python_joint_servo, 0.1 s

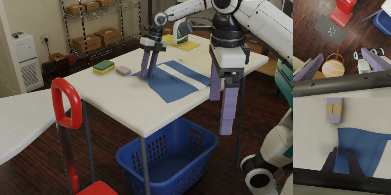R joints 85 51 -102 64 -76 57 -121, 610 -370 22, 25 21 -95, -73 -60 -32, 33. L joints 100 62 -72 102 -79 115 -137, 419 336 282, 0 0 -100, 0 -100 0, 128. Torso joints 329. Camera 561 944 687, 3 -86 -51, -100 -2 -3
right.servo_j([1.478, 0.885, -1.786, 1.118, -1.326, 0.995, -2.106])
right.gripper.move(0.033)
left.servo_j([1.752, 1.080, -1.257, 1.774, -1.375, 2.013, -2.388])
left.gripper.move(0.128)
torso.move(0.329)

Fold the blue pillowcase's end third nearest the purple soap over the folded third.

right.servo_j([1.492, 0.885, -1.793, 1.119, -1.334, 1.023, -2.092])
